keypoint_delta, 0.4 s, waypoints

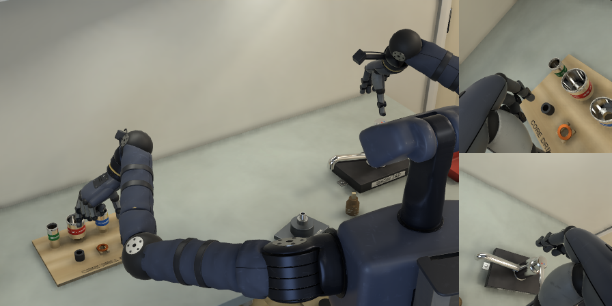R 353 930 1680, 0 100 0, -23 0 97, 96, tips 15 -12 123, 21 106 124, 4 106 125, -13 107 122, -28 104 102. L -324 1131 1464, 0 100 0, 95 0 31, 57, tips 15 3 125, 15 -95 126, 6 -44 75, -10 -40 66, -22 -39 59. Camera 2101, 0 54 84, 100 1 0

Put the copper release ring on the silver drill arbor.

R500500500t500500500 L500522500476500492525500508t501482500i500518500m500500500r500500500l500500500
